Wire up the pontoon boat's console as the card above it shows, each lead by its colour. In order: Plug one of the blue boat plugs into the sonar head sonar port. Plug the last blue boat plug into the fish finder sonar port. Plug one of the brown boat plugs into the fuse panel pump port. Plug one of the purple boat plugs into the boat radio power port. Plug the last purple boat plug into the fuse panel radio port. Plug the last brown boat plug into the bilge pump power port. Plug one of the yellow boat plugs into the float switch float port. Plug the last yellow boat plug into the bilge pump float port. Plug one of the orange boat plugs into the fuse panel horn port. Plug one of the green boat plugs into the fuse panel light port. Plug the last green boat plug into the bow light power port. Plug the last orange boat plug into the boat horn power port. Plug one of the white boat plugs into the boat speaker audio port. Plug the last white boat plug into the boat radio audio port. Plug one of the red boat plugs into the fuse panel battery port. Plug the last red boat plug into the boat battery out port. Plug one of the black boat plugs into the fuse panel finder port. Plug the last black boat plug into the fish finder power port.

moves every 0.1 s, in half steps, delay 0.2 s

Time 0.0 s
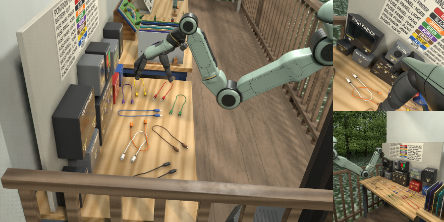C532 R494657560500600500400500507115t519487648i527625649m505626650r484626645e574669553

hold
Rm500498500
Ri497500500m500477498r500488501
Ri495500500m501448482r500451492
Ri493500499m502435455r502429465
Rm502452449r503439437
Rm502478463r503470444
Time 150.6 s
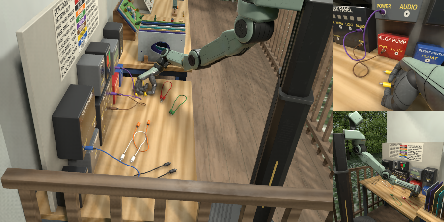C532 R481739662501588452400500497007t522538629i524574631m508553590r486548580e548661624

Rt500502500i500495500
Rt500503500i500499500
Rt500501499i500498499m500500499
Rt500503498i501496497m500500497r500501497
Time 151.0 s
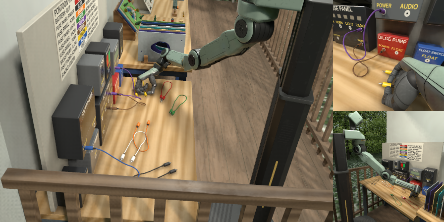C532 R481739662502588452400500497002t522540629i525569631m508553590r486548580e548661624

Rt500505497i501493496m500499496r500500496
Rt500503498i500496498m500500496
Rt500502499i500497499m500500496r500500497
R500498500t500503499m500500496r500500497
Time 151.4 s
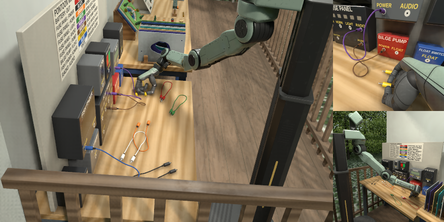C532 R481739662502588452400500497001t522540628i525568630m508553587r486549577e548662623

R500486500m500500496r500500497
R500472500t501504499i501496499m500500496r500501497
R499458498500504500500m500500496r500501497
R500450496500508500500t501505498r500501497
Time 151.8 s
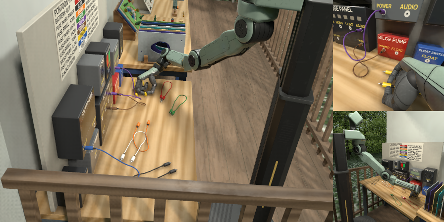C532 R481738662502588452400500497001t522540628i524568630m508552582r486548573e549663623

R503442494499510498500t501506497i501494497m500501497r500501497
R504432491499512498500t501507497
R504428491497512499500t501508497i501493496m500501498r500501498
R503422489497512499500t500509496i501492496r500501499
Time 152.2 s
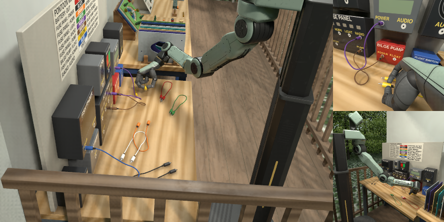C532 R481727661500588453400501503001t522540628i525568631m508553578r486550570e552670617

R503408489499516498500t501509496
R505394488499518498500i502491496
R505386485496520498500t501509496
R504380486496520498500
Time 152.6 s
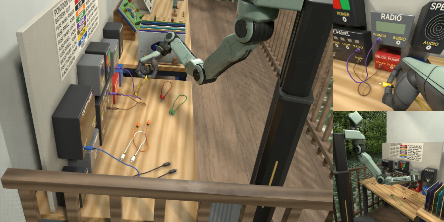C532 R481709659495588453401502514000t522541628i525567630m508554576r486551568e555675611

R504380486496520498500
R505380485497520499500
R509380483498522501500
R511382482499524503500
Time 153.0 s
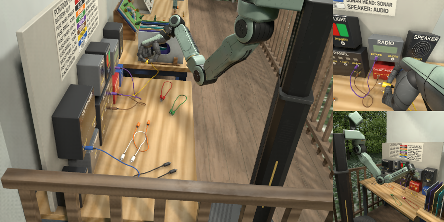C532 R482683656489588454405503530000t522541629i525567631m508554576r486551568e555675611

R509380479500526509500
R508380474501526518500
R512380468501524522500
R516384459499522523500
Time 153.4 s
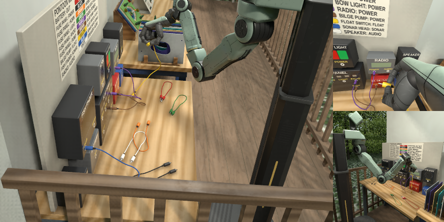C532 R484656652477588458412499547000t522541629i525567631m508554576r486551568e553672615

R520398442496520525500
R526416425495516528500
R534446407494510529500
R539478399491508528500
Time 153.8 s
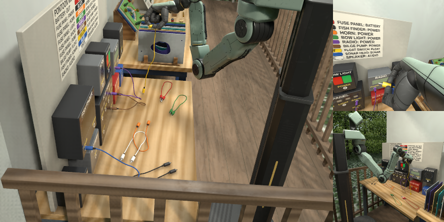C532 R487631643454582465424484563000t522541629i525567631m508554576r486551568e554671617

R526516421487510517500
R508548457484516500500
R486566515492522486500
R469572563502526476500
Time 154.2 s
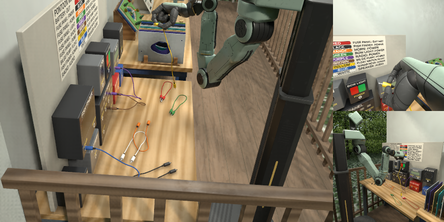C532 R493625623437570466434475571000t522541629i525567631m508554576r486551568e560680607

R463578581500524468500
R466582582492522466500
R471586579485520465500
R473592578481518467500
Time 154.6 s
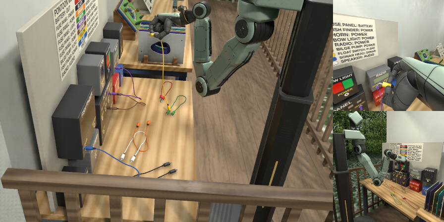C532 R488642633443578474445487583000t522541629i525567631m508554576r486551568e557683599

R474598575486520476500
R476598571492522486500
R480596566497522495500
R482596565499522498500
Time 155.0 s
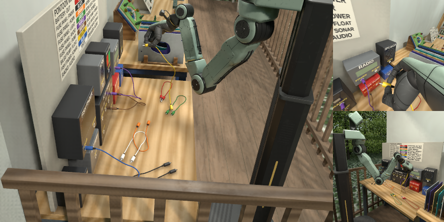C532 R483660648458586470455509589000t522541629i525567631m508554576r486551568e553682600

R480598566500524500500
R477598568501524502500
R476598571503524501500
R474598572502524499500
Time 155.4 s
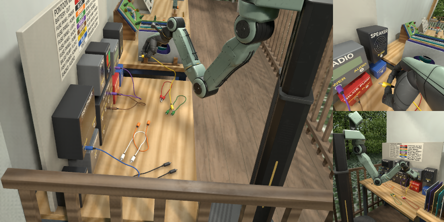C532 R478684665457586474472515595000t522541629i525567631m508554576r486551568e555684596

R472596569500524500500
R470596565501522502500t502510496
R467590560501522502500
R463584553501522502500
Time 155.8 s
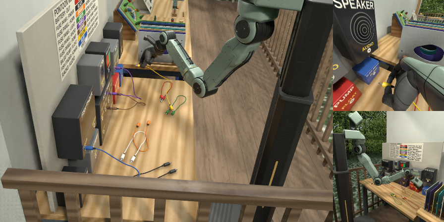C532 R472706681453586480488517598000t522541629i525567631m508554576r486551568e554683597

R458570540503518501500
R454554524502512499500
R461532513503508501500
R478514506
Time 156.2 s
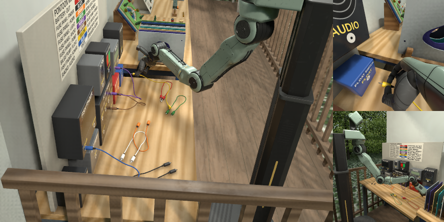C532 R464725692450586486502518598000t523541629i525567631m508554576r486551568e548678602

R493504504
R498500501t502508496i501494496r500501499
Rt501505498i500496498m500501499
hold
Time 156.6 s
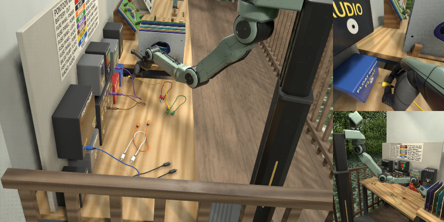C532 R458730694450586488505517598000t523541629i525567631m508554576r486551568e544675604

Rm500500501r500500501
Rr500499501
hold
hold
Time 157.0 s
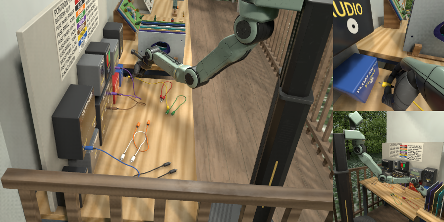C532 R458730694450586488505517598001t523541629i525567631m508554575r486552567e544675604

R496498500500502496500
R489498501498504492500
R484498500498506492500
R483496498500506491500
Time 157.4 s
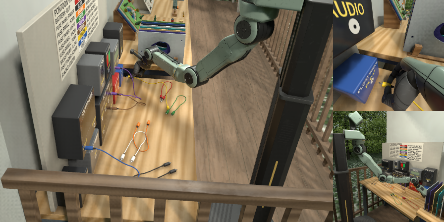C532 R458729694451587489507517598001t523541629i525567631m508554577r486551568e544675604

R486496499501504493500
R488498500
R491500500
R491500500
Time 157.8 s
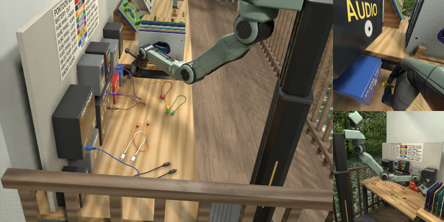C532 R454729694455589490511517598001t523541629i525567631m508554577r486551568e539671606

R493500499
R493500499
R491498500
R491498500
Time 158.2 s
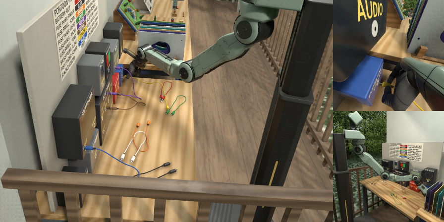C532 R453729694456589490511517598001t523541629i525567631m508554577r486551568e537670606

R493500499
hold
hold
R499500498499498503500t502507497i501494497m500500499
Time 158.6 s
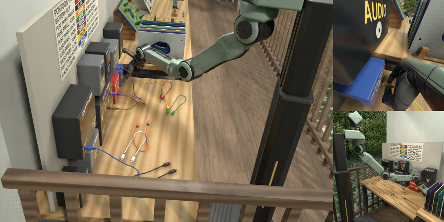C532 R451729694456589490511517598001t522541629i525567631m508554577r486551568e536668607

R497500499t502511495i502490495m500500501
R493500499501498502500t503517491i503485491r500500501
R488498500501498502500t503521488i504481488m500500501
R487500498m500500499r500501500
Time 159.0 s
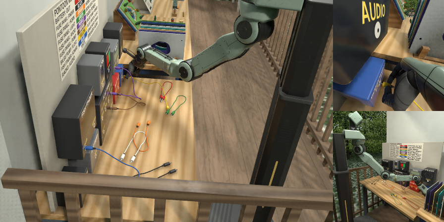C532 R451729694454588489510517598000t522541629i525567631m508554577r486551568e537669607

R486500499
R486498499r500500499
R483498498m500500499r500500499
R481498499
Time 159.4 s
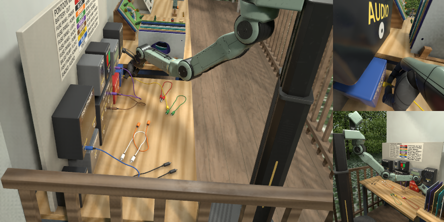C532 R450729694454588489510517598000t522542628i525567631m508554576r486552568e536668607

R478498498
hold
hold
hold
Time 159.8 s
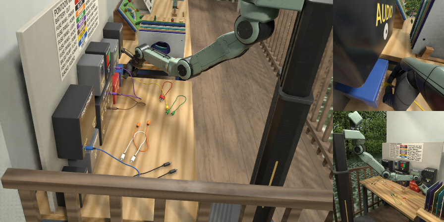C532 R448729694454588489510517598000t521542628i525567631m508554576r486552567e535667608

hold
R493498499
R497498499t504516492i503484491
R497498499t501505498i501494498
Rt499500500i499500500
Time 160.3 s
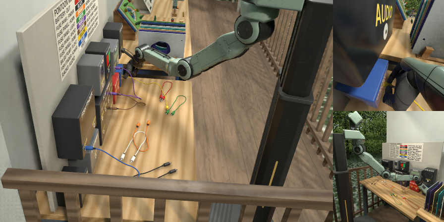C532 R448729694454588489510517598000t521542628i525567631m508554576r486552567e535667608

Rt499499500i499501500
hold
Rt500499499i500501499
Rt501496499i500503499
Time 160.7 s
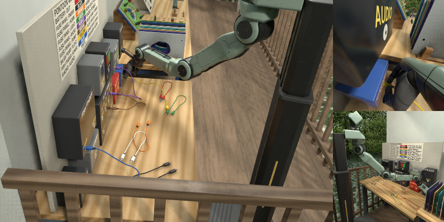C532 R448729694454588489509517598001t520541629i524569632m508554576r486552567e535667608

Rt501492500i499509499m500499504r500498503
Ri499510499m500499507r500497507
Rt501497501i499506500m500500507r500497508
R504498500t501501500i500501500m500500507r500498508
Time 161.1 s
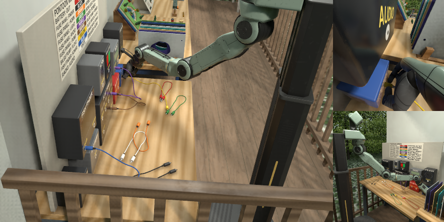C532 R448729694454588489509517598007t521537628i524573631m508554576r486551568e535667608

R525490500m500500507r500500505
R547480498500498500500t500501500i500499500r500500504
R562476492500484500500
R566476486501470502500m500500501
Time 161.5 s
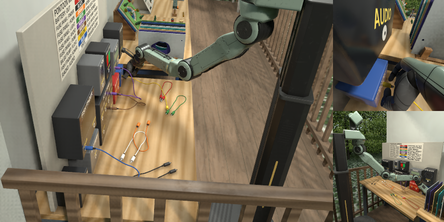C532 R450728694454588489509517598011t522535628i523578630m508553586r486548578e536669607

R566480474504458502500m500500501
R565484465504448502500
R561490454504442502500
R557494447504442502500
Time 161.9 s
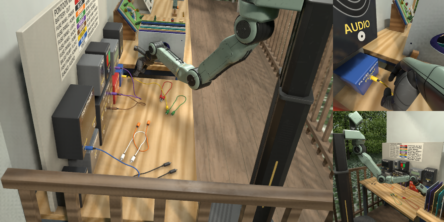C532 R464723690456588482490515598011t522535629i523578630m508553589r486548580e549678603

R557498442502442503500
R554500442500440504500
R551500441500440504500
R550500439500440504500
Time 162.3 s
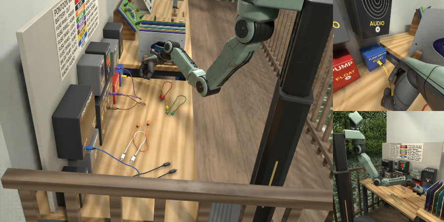C532 R478721678466589469449511585011t522535629i523578630m508553589r486548580e559684599

R550500439500440504500
R550500439499440505500
R550500439499440505500
R549500440499440505500
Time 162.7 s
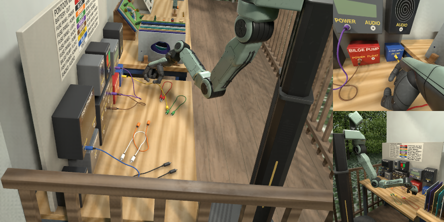C532 R488721666478589459420507559011t522535629i523578630m508553589r486548580e565686599

R549502437496440505500
R551506436496442505500
R542520448498450504500
R529534463497460502500
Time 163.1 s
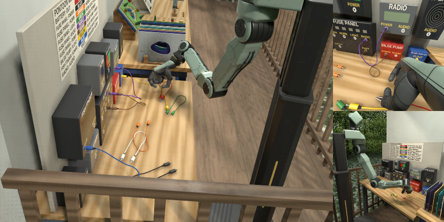C532 R502721650497588453401503512011t522535629i523578630m508553589r486548580e567686599

R518526478496474500500
R508512491497488499500
R502504496
R501502497500498500500
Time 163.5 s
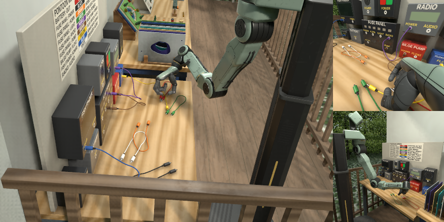C532 R510727641509588452402500483011t522535629i523578630m508553589r486548580e567686600

hold
hold
R503514485
R506528467500496500500
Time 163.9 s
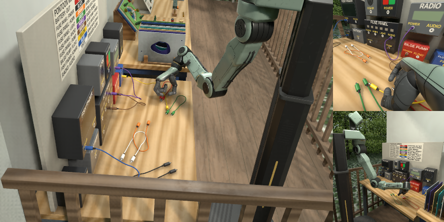C532 R510727641510587453402500480011t522535629i523578630m508553589r486548580e567686600

R506534458
R503532461499496503500
R502530476
R501524490
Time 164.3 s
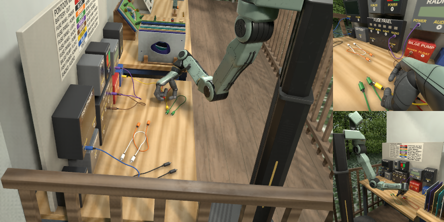C532 R511732635511587453402500479011t522535629i523578630m508553589r486548580e568688595

R501516495
R501512495
R503506494
R505502493
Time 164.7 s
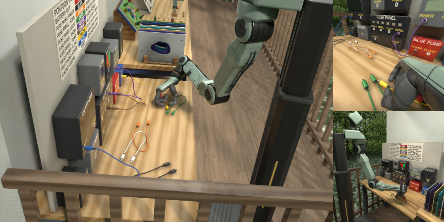C532 R511737631510587452403499477011t522535629i523578630m508553589r486548580e569690592

R504500491
R501500490
R500500488
R500500488t500501500i500498500
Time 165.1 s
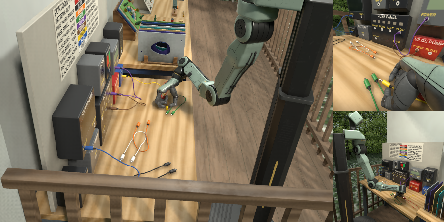C532 R512739630510587452403499478011t522535629i523578630m508553589r486548580e570691590

Rt500504500i500495500
R499502498
Ri501495500
R500504500t500502500i501495500
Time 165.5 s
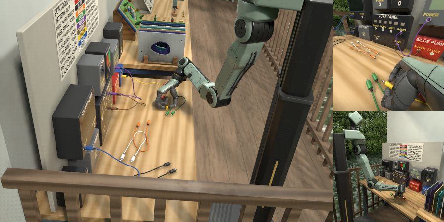C532 R512739628510587453403499477009t522536629i523576631m508553589r486548580e570691588

Ri501495500
Rt500502500i501495500
Rt500499499i500498499
Rt500503499i500496498m500500498r500500498
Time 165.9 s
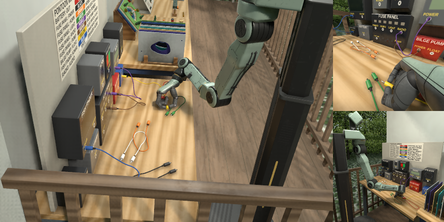C532 R512739628510587453403499477003t523539629i525570631m508553589r486548580e570691588

Rt500506498i501493497m500499496r500500496
Rt500507498i501493497
Rm500500496r500500496
Rt500507497i501494497m500500496r500500497
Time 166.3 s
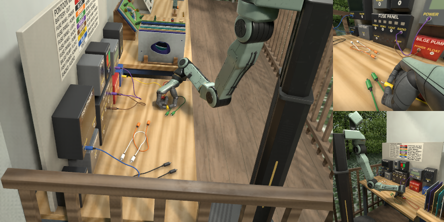C532 R512739628510587453403499477002t523539628i525568630m508553588r486548578e570691588

R500498500t500508497i501493496m500500496r500500497
R500488500t501509497i502492496m500500496r500501497
R500474500500504500500t501509497m500500496r500501497
R496456505500520496500m500500496r500501497
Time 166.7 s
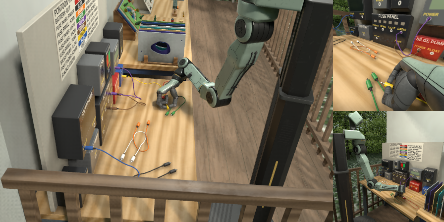C532 R512739628510587453403499478001t522540628i525567630m508552583r486548574e570691588

R490446510500538491500i501491496m500500497r500501497
R478442517501548490500
R465446524500554491500m500501498r500501498
R455454530497556490500
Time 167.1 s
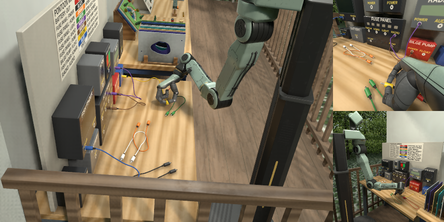C532 R511730629506587451400503493000t521541628i525567631m508552578r486550570e572693585

R447464537497558490500
R443474542497558490500
R443484542495556491500
R441494543495558491500
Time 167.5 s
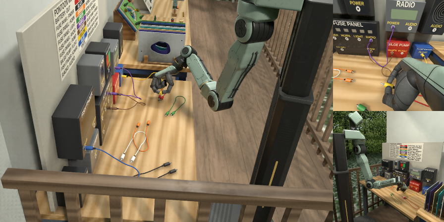C532 R501720636492587451407511535000t521541628i525567631m508553576r486551568e572693583

R440502541493558492500
R440512541493558492500
R441520538494558494500
R442524535493558495500
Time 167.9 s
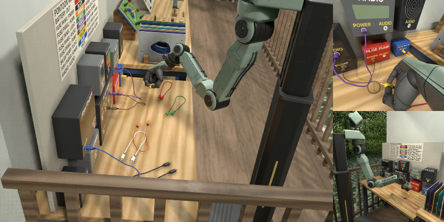C532 R487718645476585453432520571000t521541628i525567631m508553576r486551568e567692584

R444528534491558496500
R442530531492558498500
R440530525492554498500
R443530517495544499500
